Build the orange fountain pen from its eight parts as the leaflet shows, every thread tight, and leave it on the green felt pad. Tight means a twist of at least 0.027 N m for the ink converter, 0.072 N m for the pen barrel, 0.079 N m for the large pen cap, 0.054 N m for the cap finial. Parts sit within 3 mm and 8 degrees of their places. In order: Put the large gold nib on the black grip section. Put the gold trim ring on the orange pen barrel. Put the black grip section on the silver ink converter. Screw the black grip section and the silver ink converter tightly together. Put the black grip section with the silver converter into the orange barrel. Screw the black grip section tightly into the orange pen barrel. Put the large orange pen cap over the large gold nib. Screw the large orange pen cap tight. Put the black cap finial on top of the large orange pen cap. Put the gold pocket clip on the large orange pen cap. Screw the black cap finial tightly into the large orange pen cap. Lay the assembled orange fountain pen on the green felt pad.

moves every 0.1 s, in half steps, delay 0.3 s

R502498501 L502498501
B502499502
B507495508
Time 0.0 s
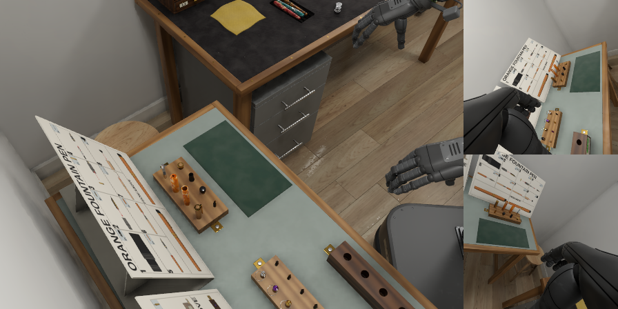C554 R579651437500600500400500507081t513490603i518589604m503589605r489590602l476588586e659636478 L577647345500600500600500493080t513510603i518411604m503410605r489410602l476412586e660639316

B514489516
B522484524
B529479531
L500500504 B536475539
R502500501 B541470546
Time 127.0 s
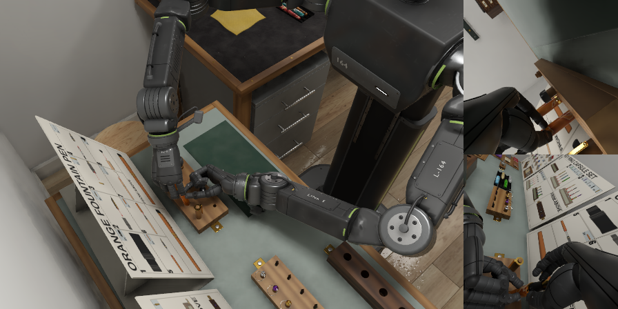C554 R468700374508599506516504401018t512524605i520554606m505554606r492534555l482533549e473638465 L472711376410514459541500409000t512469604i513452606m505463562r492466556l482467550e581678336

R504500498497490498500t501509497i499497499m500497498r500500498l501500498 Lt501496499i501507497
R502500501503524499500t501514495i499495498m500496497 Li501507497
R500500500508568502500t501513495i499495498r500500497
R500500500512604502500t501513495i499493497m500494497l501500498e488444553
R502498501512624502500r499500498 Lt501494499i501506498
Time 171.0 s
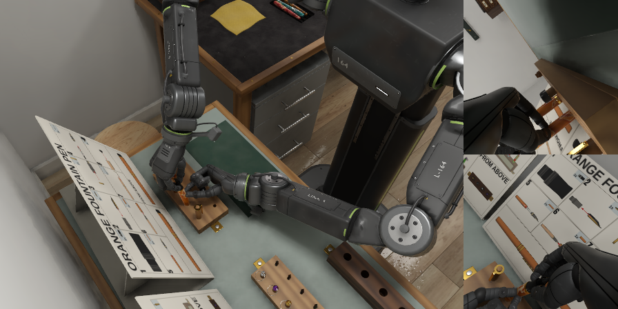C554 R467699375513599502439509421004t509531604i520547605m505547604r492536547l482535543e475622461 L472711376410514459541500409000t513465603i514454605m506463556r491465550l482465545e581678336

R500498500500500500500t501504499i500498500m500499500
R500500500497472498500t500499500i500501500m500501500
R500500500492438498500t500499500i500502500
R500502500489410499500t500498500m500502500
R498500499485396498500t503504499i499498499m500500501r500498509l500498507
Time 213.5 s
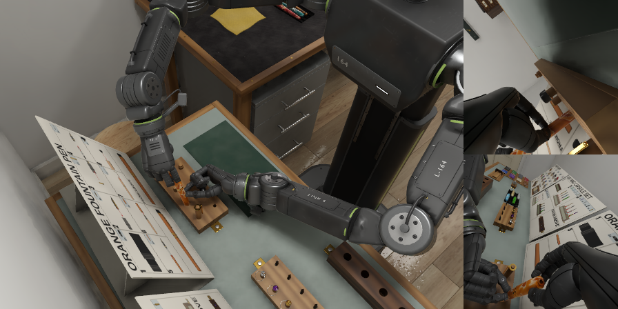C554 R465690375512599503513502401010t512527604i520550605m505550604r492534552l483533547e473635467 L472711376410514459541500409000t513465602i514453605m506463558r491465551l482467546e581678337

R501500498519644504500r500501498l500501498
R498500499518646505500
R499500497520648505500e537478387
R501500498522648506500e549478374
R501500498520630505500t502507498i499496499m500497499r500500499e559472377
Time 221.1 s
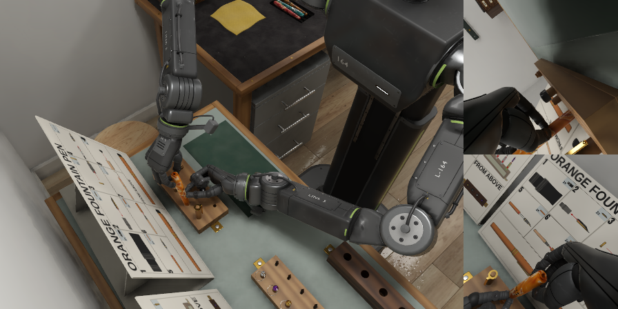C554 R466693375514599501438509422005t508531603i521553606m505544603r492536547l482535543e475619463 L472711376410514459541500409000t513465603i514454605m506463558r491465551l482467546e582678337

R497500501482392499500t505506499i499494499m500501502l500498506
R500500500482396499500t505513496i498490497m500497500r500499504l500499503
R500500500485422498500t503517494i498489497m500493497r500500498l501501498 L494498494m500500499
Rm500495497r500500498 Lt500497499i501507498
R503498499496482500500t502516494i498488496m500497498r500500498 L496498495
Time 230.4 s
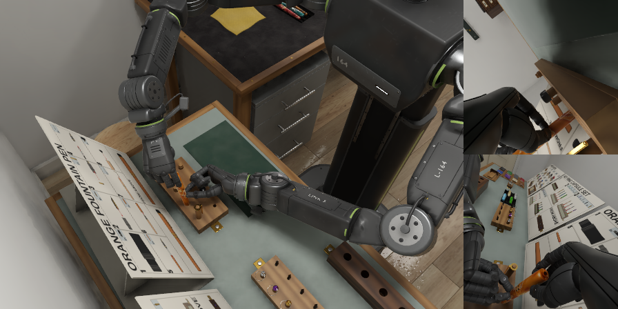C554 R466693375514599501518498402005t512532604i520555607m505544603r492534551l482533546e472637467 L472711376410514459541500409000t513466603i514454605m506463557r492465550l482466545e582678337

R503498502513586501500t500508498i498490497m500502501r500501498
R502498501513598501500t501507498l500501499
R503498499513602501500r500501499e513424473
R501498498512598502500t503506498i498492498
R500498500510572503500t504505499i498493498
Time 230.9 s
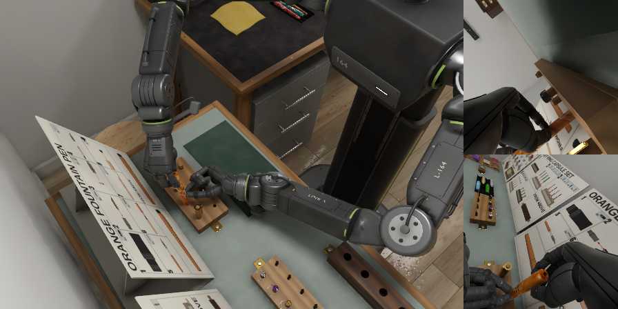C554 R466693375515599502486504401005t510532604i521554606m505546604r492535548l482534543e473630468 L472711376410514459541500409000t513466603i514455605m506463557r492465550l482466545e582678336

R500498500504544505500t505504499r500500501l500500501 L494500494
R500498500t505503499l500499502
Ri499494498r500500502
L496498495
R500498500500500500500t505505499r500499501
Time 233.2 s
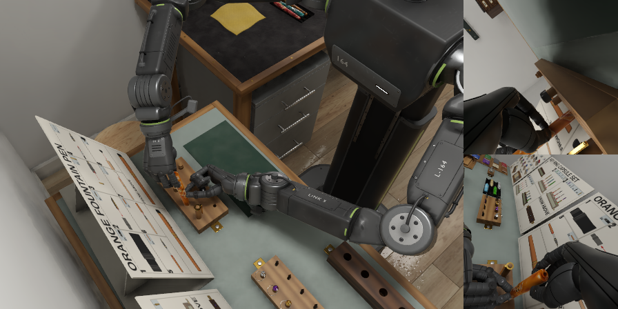C554 R466693375514599502506501400006t511531604i521555607m505545604r492534553l482533548e472634467 L472711376410514459541500409000t513466603i514455605m506463557r492465550l482466545e582678337

Rt501510497i498489497m500502501r500500498
R502500501503520502500t501508497i499490497m501502501r500500498l500501498
R503498499509548500500t500507498r500501498e501456505
R503498499512576500500t500506498i498490497m500502501
R502498501513592501500t500505498i498491497m500502501
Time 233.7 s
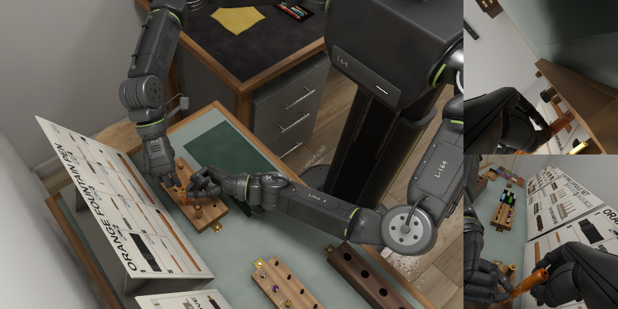C554 R466693375514599500517498402004t512533604i521556607m505543603r492534550l483534544e472637467 L472711376410514459541500409000t513466603i514455605m506463557r492465550l482466545e582678337

R503500502513600501500i498492498r499501500
R502498501513602501500t502505498l500500501e513434468
R501498498511586501500t504509498i498491498m500499500
R501498498507558504500t505511497i498490497m500496498r500501499
Rl500500499 L494500494
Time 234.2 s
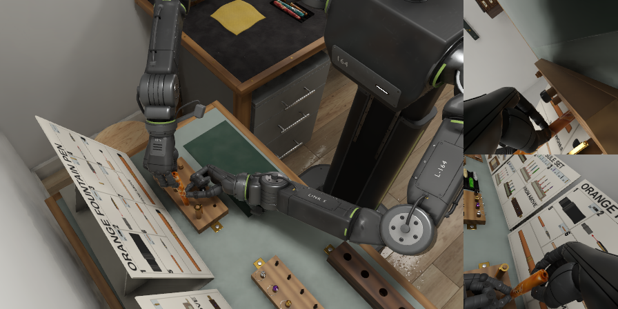C554 R466693375515599502473506404005t509532604i521554606m505545604r492535548l482535543e473625467 L472711376410514459541500409000t513466603i514455605m506463557r492465550l482466545e582678337

Rt506508497i498492497m500498499
Rt505504499i499494498m500501500
R500498500500500500500t504501500i499496499m500502501r500500501l501500501 L496498495
Rr500499502l501500502
hold
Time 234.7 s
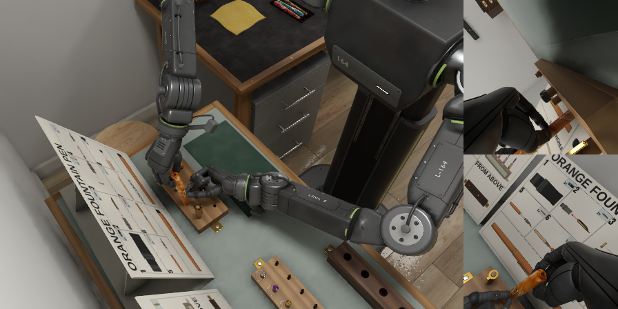C554 R466693375514599501438509422002t508534603i520553606m505544603r491536547l482535543e475620463 L472711376410514459541500409000t513466603i514455605m506463557r492465550l482466545e582678337

Rr500499502l500499502 L494498494
R503500499500502500500t502502500i500498500r500500501l500499500
R503500499500504500500t500501500i500501500r500501499l500500499 L496498495
R503500499498488499500t500499500m500501500r500500499
R503500499494454499500t500498500i500502500m500502500r500500499
R502500501489422499500t501497500i500502500m500503500
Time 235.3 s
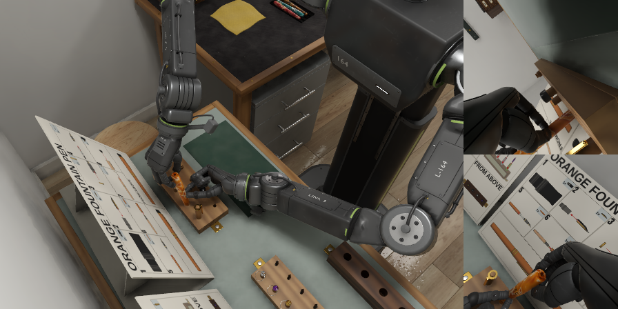C554 R466693375514599501438509422005t509532604i521553606m505545604r492535550l482534545e475620463 L472711376410514459541500409000t513466603i514455605m506463557r492465550l482466545e582678337

R500500500487402499500t501497500i500503500m500503500
R498500499484394500500t504503500i499494499m500500501r500498506l500499506
R498500499481392501500t504509498i499491498m500497500r500499505l500499505
R500498500482408499500t504513496i499489497m500495498r500500501l500500502 L494498494
R502498501487440499500t502514495i498489497m500495498r500500498l501500498
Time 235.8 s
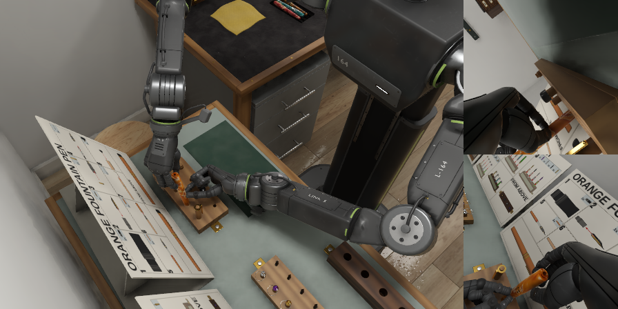C554 R466693375515599502471506404011t510529604i521557606m505548604r492535549l482534544e474624466 L472711376410514459541500409000t513466603i514455605m506463557r492465550l482466545e582678337

Rt501514495i498488496r500500498 L496498495
R504498500497490501500t502515494i498487496r500500498l501500498
R504498500500500500500t502514495r500500498l500500498
R503498502502502501500t502513495i498489496
R503498502504520500500t502511496i498489497m500499500r500500498l500500498
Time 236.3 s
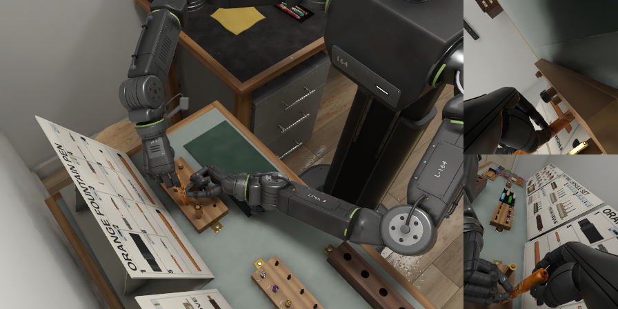C554 R466693374514599500518498402005t511532604i520555606m505544604r492534551l483533546e472637467 L472711376410514459541500409000t513466603i514455605m506463557r492465550l482466545e582678337

R503500502508548502500t502510497i499490497e501456507
R503498499512576502500m500499500r500501498l500501499
R504498500513592501500t503509497m500500499
R504498500513600501500t503507498i498492498e514408476
R502498501513602501500t504505498i498493498m500501500r500501499e516426468
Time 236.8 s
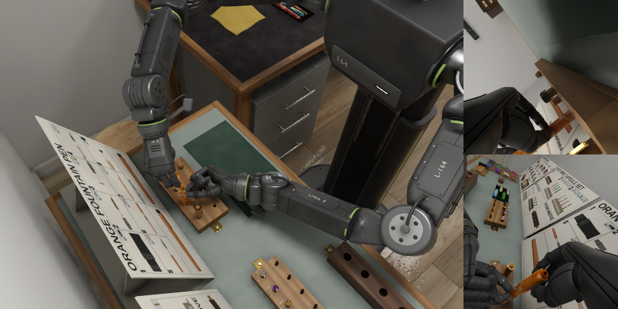C554 R466693374514599501505500400005t510533604i521555606m505545604r492534548l482533544e472635468 L472711376410514459541500409000t513466603i514455605m506463557r492465550l482466545e582678337

R500498500511586501500t505504499r500501500e512456470
R500498500507558504500t505505499i498492498
Rt506508498i498491498m500498500 L494498494
R500498500501512503500t505509497m500497499l500501500
R500498500t505508497m500498499
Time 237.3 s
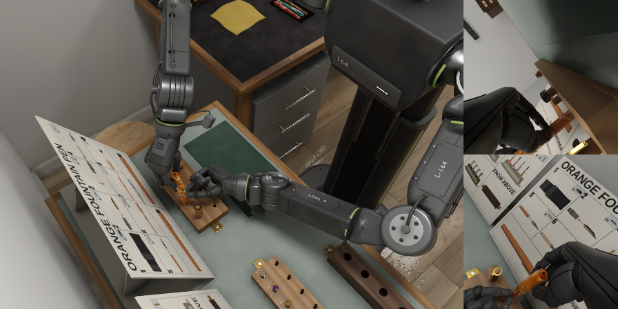C554 R466693375516599501446510417004t509533603i521554606m505546604r492536547l482534543e474621465 L472711376410514459541500409000t513466603i514455605m506463557r492465550l482466545e582678337

Rt505505499i498494498m500500499 L496498495
Rt505503499m500501500
Rt505502500i499495498m500502501r500500501l500499501
R503498499500502500500t502501500i500498500m500501501
R503498499500504500500t499501500i501500501m500499500r500500499l500501500
R503500499498488499500t499500499i500501500m500500499r500500499l500501499
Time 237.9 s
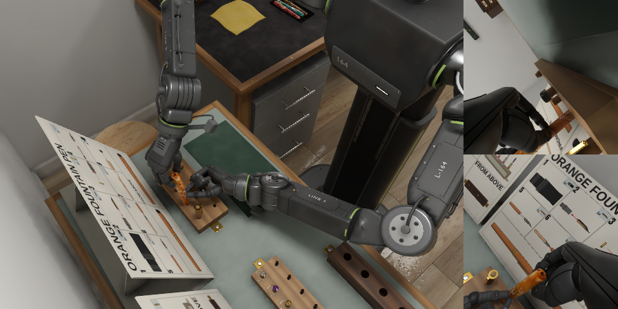C554 R466693375514599501439509422003t510533604i520553606m505545603r492536548l482535543e475620463 L472711376410514459541500409000t513466603i514455605m506463557r492465550l482466545e582678337

R503500499496456500500t499499499i500502499m500501499
R502500501491424500500t500498500i500502500m500503500
R499500502487402499500t500497500i500503500m500503500
R499500502482394499500t504502500i499495499m500501501r500498508l501497507
R498500499482390499500t504509498i499491498m500497500r500498506l501498505
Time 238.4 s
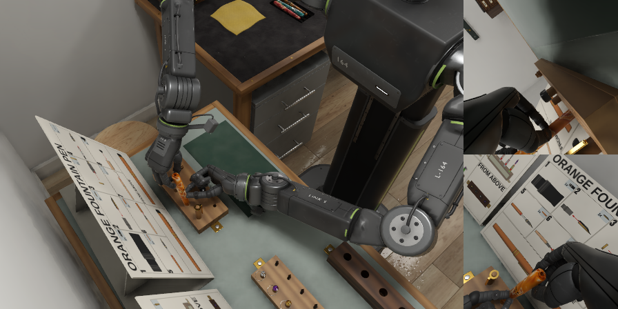C554 R466693374515599501443509418006t509532603i520555606m505545603r492536547l482536543e475621464 L472711376410514459541500409000t513466603i514455605m506463557r492465550l482466545e582678337

R500498500482408499500t504516494i498487496m500494498r500500502l501499502
R502498501487440499500t503515494r500500498l500500498
Rt502515494i498487496l500500498
R503498502497490501500i498486496m499498500r500500498l500500498
R503498502500500500500t503513495r499500498
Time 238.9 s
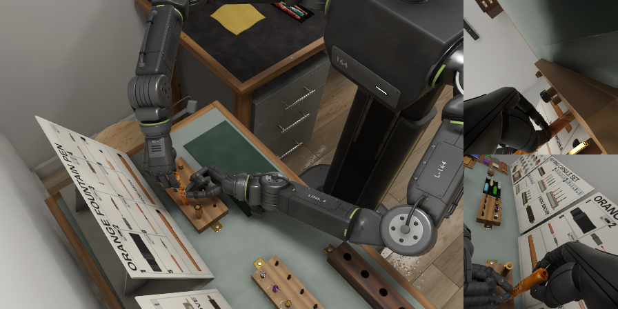C554 R466693374514599502506502400005t512533603i520556606m505545603r492534553l482533548e472635467 L472711376410514459541500409000t513466603i514455605m506463557r492465550l482466545e582678336

Rl500501498
R503498499503520502500t504513495i498485495r500501498e500478500
R503498499508548502500i498486496m500498499
R503498499512576502500t504512496l500501499
R503498502513592501500t504511496r500501499
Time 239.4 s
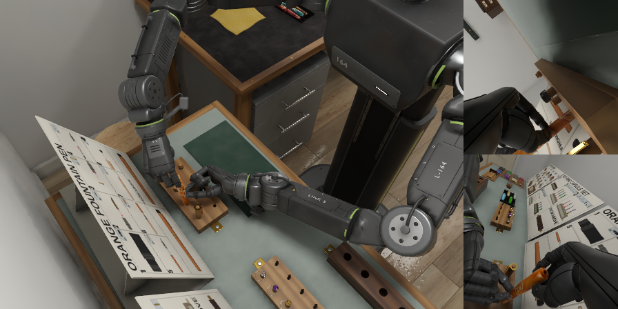C554 R466693375515599500517498402003t510534603i520556606m504543603r491534549l482534545e472638467 L472711376410514459541500409000t513466603i514455605m506463557r492465550l482466545e582678336

R504498500513600501500t505509497i499488497l500501499e513410477
R503498499513602501500t505507497i499490497m500501500
R501498498511586501500t505506498m501502500
R498498499507558504500t506504499i498492498m501503501 L494500494
Rt506505499i498492498
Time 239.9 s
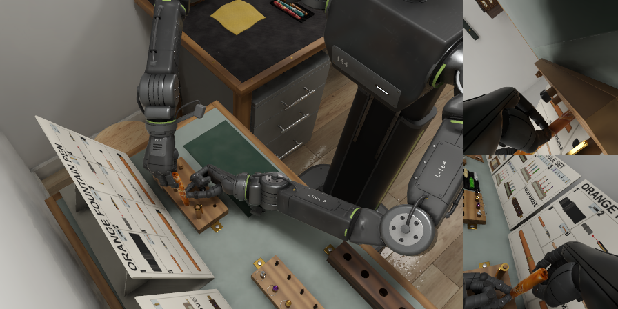C554 R466693375515599502473506404001t509535603i520555606m504541602r492536548l482535543e473626467 L472711376410514459541500409000t513466603i514455605m506463557r492465550l482466545e582678337

Rt506508497i498491497m500500501
Rm500499500 L495498497
Rt505504499i498494498m500501500
Rt505500500i499496499m500502501r500500501l500499501
R503498499t504502500i499496499
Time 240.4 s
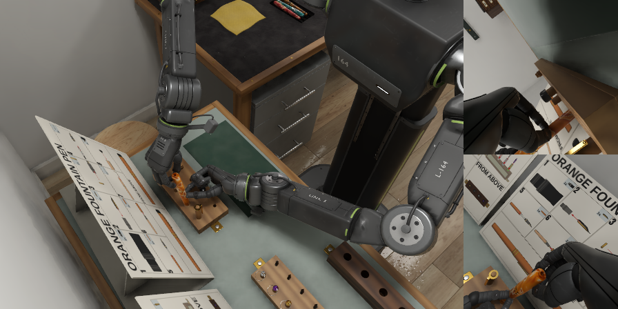C554 R466693375514599501439509422002t510534603i521553606m505544603r492536547l482535543e475619463 L472711376410514459541500409000t513466603i514455605m506463557r492465550l482466545e582679337

R503498499500502500500t502502499i500498499m500500501
R503500499500504500500t499501499i501500500m500498499r500500499l500501499
R502500501498488499500t499500500i500501500m500499499r500500499l500501499
R502500501494454499500t500499500i500502500m500501499
R502500501489422499500t501498500i500502500m500503500
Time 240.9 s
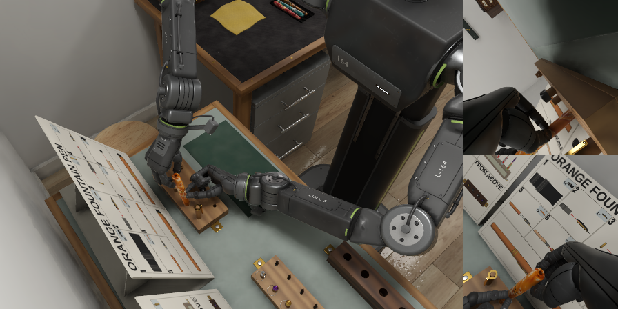C554 R466693374514599501438509422004t511533603i520553605m505545604r492536548l482534544e475618462 L472711376410514459542500409000t513467603i514455605m506463557r492465550l482466545e582678337

R502500501487402499500t501497500i500502500m500504500
R500498500484394500500t503501500i499496499m500501501r500498508l501497507
R500498500482392499500t503509498i499492498m500497500r500498506l501498506
R499498502482408499500t503515495i498488497m500494498r500500503l501499503
Rt502515495m499494498r500500498l500500498
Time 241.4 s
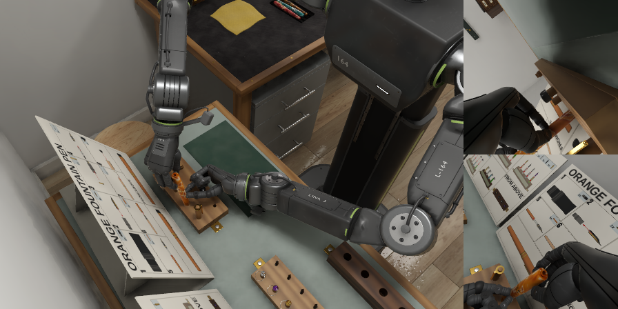C554 R466693375515599502465507407008t510531603i521557606m505546603r492536547l481535543e474623466 L472711376410514459541500409000t513467603i514455605m506463557r492465550l482466545e582678337

Ri498488497l500500498
Ri498487496m500497499r500500498l500500498
R503498499500500500500t504513495i498485496m500499500r500500498l501501498 Lt502495499i501504499
Ri498485495r500500498
R503498499504520500500
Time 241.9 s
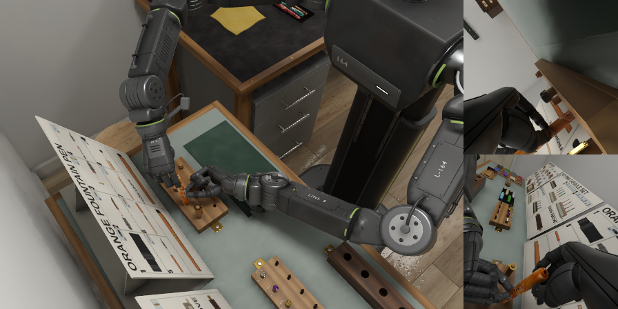C554 R466693375514599501517498401002t510535603i520557606m504542602r492534551l482533546e472636467 L472711376410514459541500409000t513467603i514455605m506463557r492465550l482466545e582678337

R502498501508548502500t505510496i499488496m500501500r499501498l500500499
R502498501512576502500t505509497i499490497m501502501e504430505 Lt501496499
R502498501512592502500t505508497l499501499 Li500505498m500500499
R503498499513600501500i497489497r500501499 Lt501497499i500504499r500500499
R503498499513602501500t505508498i497490498e513432468 Lt501499499i500502499
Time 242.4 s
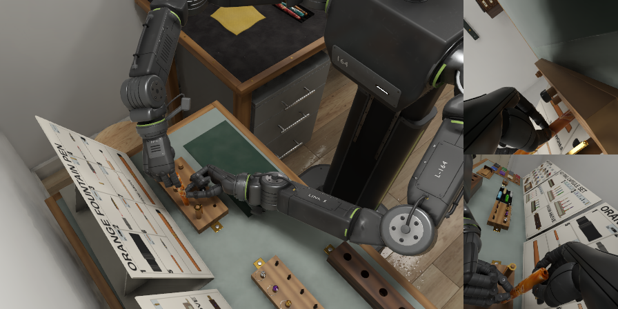C554 R466693375515599501510500400001t509535603i521556606m504541603r492534549l483534544e472635468 L472711376410514459541500409000t513466603i514455605m506463557r492465550l482466545e582678337

R500498500511588501500t505508498r500501499 Lt501500500i500501500m499501501r500500501
R498498499505558503500t506508498 Lt500501500i500500499l500500501
R498498499502530504500t505505498i499492497 Lt500497499i500503499m500500502
R500498500501512503500t505503499i499494498m500501500 L494500494t501495498i501505498m500499500
Rt504502499i499496498r500500501l501500501 Lm500500499
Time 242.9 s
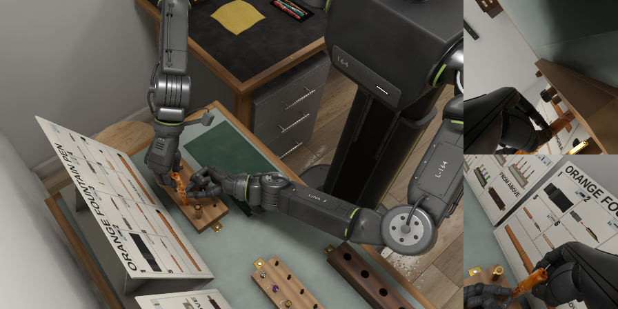C554 R466693375515599502450509414002t510534603i520555606m505542603r492535547l481535543e474621465 L472711376410514459541500409000t513467603i514455605m506463556r492465550l482466545e582678337

Ri499496499m500502501r500500502l501499502 L496500495m500500499
Rt503505499m500501501 Lm500501500e492494498
Ri500495499 Lm500500501
hold
Rt502504499i500496499
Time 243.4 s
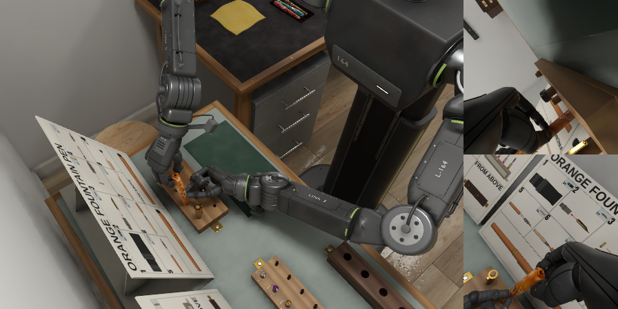C554 R466693375514599501439509422003t512533604i520554605m505544604r492536548l482535544e475620463 L472711376410514459541500409000t513467603i514455605m505463557r492465551l482466546e582678337

Rt502502499r500500501
R501500498500502500500t501501500i500498500
R503500499500504500500t500501500i499500500r500500499
R503500499498488499500t500499500i500501500m500501500r500500499
R503500499494454499500t501499500i500502500m500502500
R502502501491422500500t501498500i500502500m500503500 L495498497
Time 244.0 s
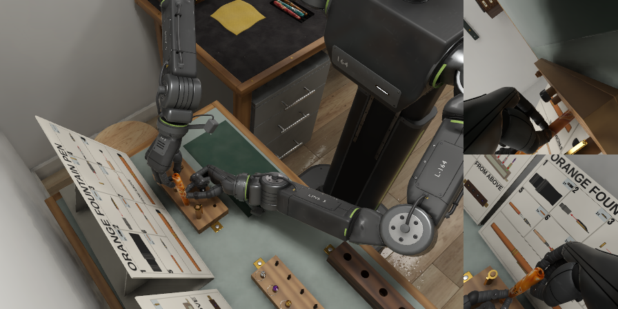C554 R466693375514599501438509422004t512533604i520554606m505544604r492536550l482534545e475620463 L472711376410514459541500409000t513467603i514455605m505463558r492465551l482466546e581678336

R500500500487402499500t501497500i500502500m500504500
R497500501484394500500t502503499i499495499m500499500r500498506l500499505
R498498499482392499500t502508498i499492498m500496499r500499505l500499503
R500498500482408499500t502513496i499490497m500494498r500500501l500500501
R503498499487440499500t501514495i499489497m499495498r500500498l501500498 Lt501495499m500500501r500500501
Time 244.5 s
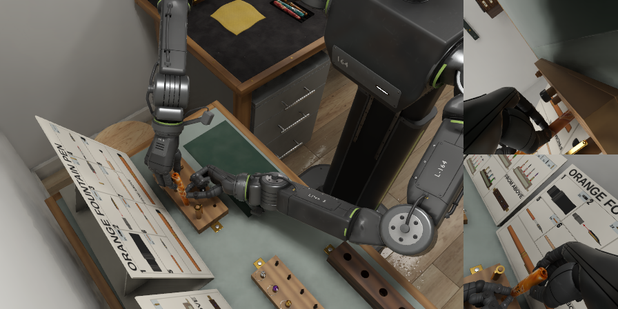C554 R466693375515599502465507407009t512531604i520558606m505547604r492535549l482534545e474624466 L472711376410514459541500409000t513467603i514455605m505463558r492465551l482466546e581678336

Rt502515494i499488496r500500498
R503498502497492501500t503515494i498487497m499497499r500500498l500500498
Ri498487496r500500498l500500498
R502500501502504501500m500496498
R502500501504520500500t504513495i498488496m500497498r500500498l500501498e501480503
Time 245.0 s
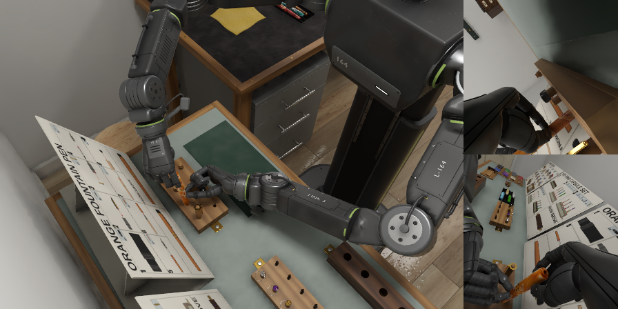C554 R466693374514599501517498402003t511534603i520556606m505543603r492534551l483533546e472637467 L472711376410514459541500409000t513466603i514455605m505463558r492465552l482466546e581677336

R503500499509548500500t505511496i498489497m500498499
R504498500511574501500t505510496i499490497r500501498 Lm500500499
R503498499512592502500l500501499
R503498499513600501500t504510497m501499500e514408476 Lr500500499
R502498501513602501500r500501499e514426467
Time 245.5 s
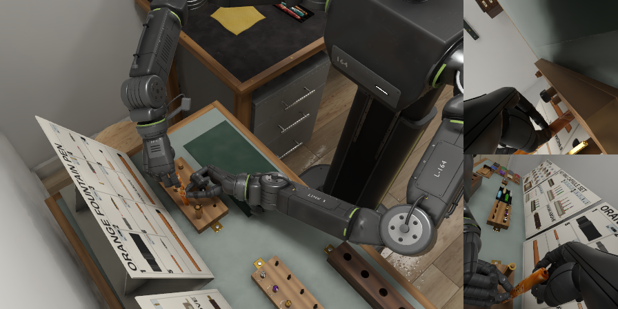C554 R466693375514599501509500400002t510534603i520556606m504542603r492534549l482534544e472635468 L472711376410514459541500409000t513466603i514454605m505463558r492465552l482466546e581677336

R500498500511588501500t505510497e511454469
R498498499507558504500i498492498
R498498499502530504500t505507498i498493498m499500500 L494500494
R501498498501512503500t505505498m500501500
Rt505504499i498495499m500502501r499500501l500500501
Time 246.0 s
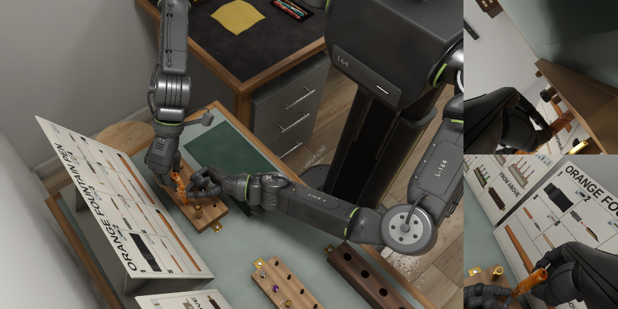C554 R466693375516599502450509414003t511534604i521555606m505542603r492536547l482535543e474621465 L472711376410514459541500409000t513466603i514455605m505463558r492465551l482466546e581677337

Rt504503499i499496499r500500502l500499502 L495500497
Rt504506498
R500500500r500500501
R500500500500502500500t502503499i499498499
R500500500500504500500t500499500i499500500r500500499l500501499
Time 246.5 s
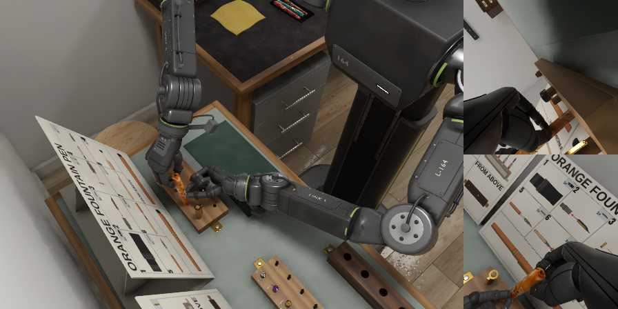C554 R466693375514599501438510422004t512533604i520554605m505544604r491536548l482535544e475620463 L472711376410514459541500409000t513467603i514455605m505463558r492465551l482466546e582677337

R500500500498488499500i500501500m500501500r500500499
R503500499494454499500t501498500i500502500m500502500
R502500501488422500500t501498500i500503500m500503500
R502500501486402501500t501497500i500503500m500503500
R497498501484394500500t502499501i500495500m500503501r500498508l501498506
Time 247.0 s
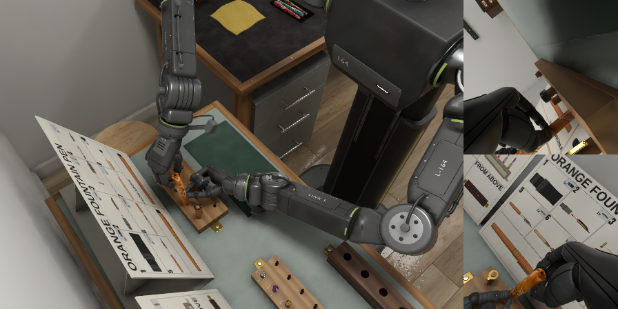C554 R466693374515599501440510421006t510531604i520555605m505544604r492536548l481535544e475620463 L472711376410514459541500409000t513467603i514455605m505463558r492465551l482466546e581678337

R498498499482392499500t501499501i500495500m500502501
R500498500482408499500t501500500i500499500r500499506 Lt501494498i501504499m500500499
R502500501487440499500t501507498i500497499m500498499r500500501 Lt501495498
Rt502514495i499494498m500495498r500500498l500500498
R503500502497492501500t502517494i499491497m500493497
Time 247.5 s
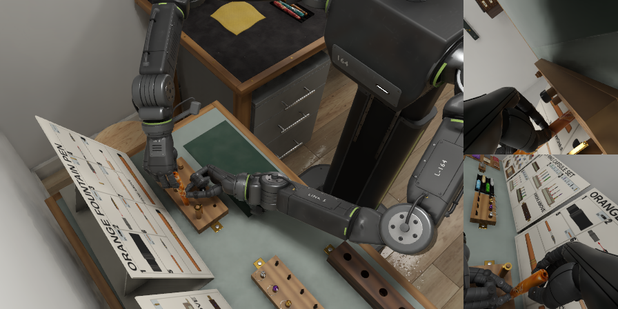C554 R466693374514599503500503400011t512528605i520555606m505548605r492533555l482533549e473631468 L472711376410514459541500409000t513466603i514455605m505463558r492465551l482466546e581677337

R503500502500500500500t502514494r500500497
R502498501502504501500t502514494i499489496m500494497l501500498
R503498499504520500500r500500498
R503498499509548500500t502513495m499497499r500500498l501501498e501458505
R503498499511574501500r500500498l500500498 L496498495
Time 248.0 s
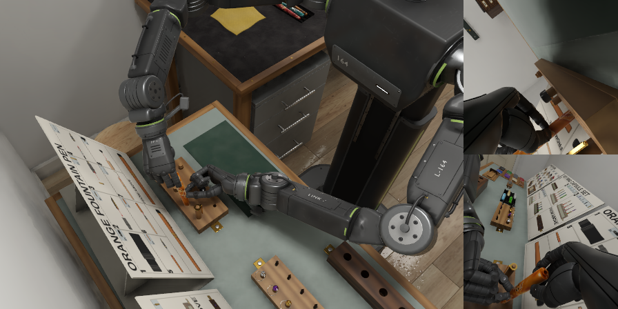C554 R466693375514599500518498402004t512533603i520557605m505544603r492534553l482533547e472637467 L472711376410514459541500409000t513466603i514455605m505463557r492465551l482466546e581677337

R502498501513592501500
R502496501513600501500t504514495r500500498l500500498
R501498498513602501500
R501496498511586501500t507513495i497489497r500501498l500501499
R499496497505558503500m500498499e511460469 L494500494
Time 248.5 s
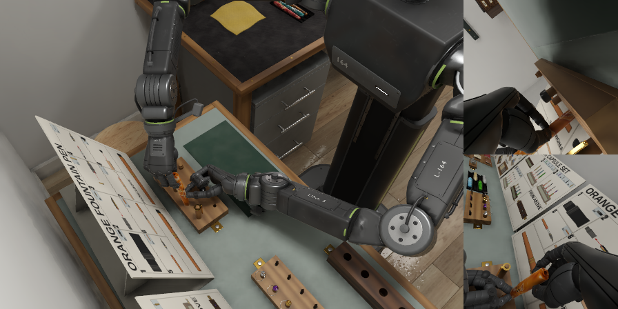C554 R466693375514599502480505402002t509534603i521555605m504541603r492533550l482533545e473630468 L472711376410514459541500409000t513466603i514455605m505463557r492465551l482466546e581678336

R498496499502530504500
hold
L495500497
Rt506512495m500498499r499501499l500501499
hold
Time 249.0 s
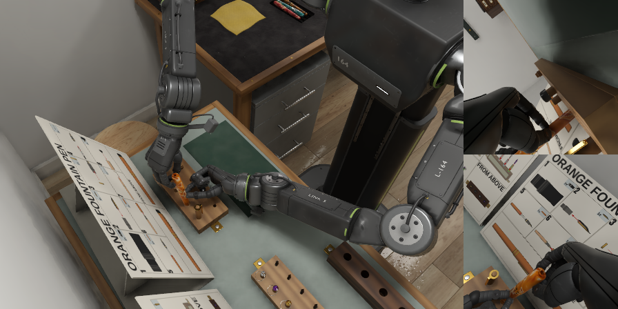C554 R466693375515599500439509421000t511535603i520554605m504540602r492534548l482534543e475619463 L472711376410514459541500409000t513466603i514455605m505463557r492465551l482466546e581678336

Rt503506498i500495499m500499500
R501500498t499500500i500501500m500501500r501499501l500499501
Rt500499500m500502500l500499501
Rt500499500i500502500m500503500
R503500499t501499500i500502500
Rt501498500i500503500m500503501
